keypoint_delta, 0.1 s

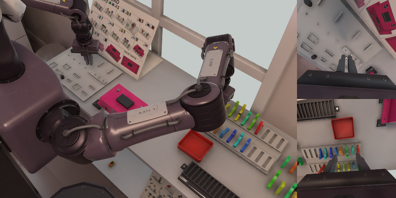R 235 854 663, 0 100 0, -73 0 68, 55. L -279 952 1004, 0 100 1, 100 0 -8, 8. Base. Camera 1038, 0 77 63, 100 0 0

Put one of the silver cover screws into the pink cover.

R500500500 L525467477491499495507499501 B500500500
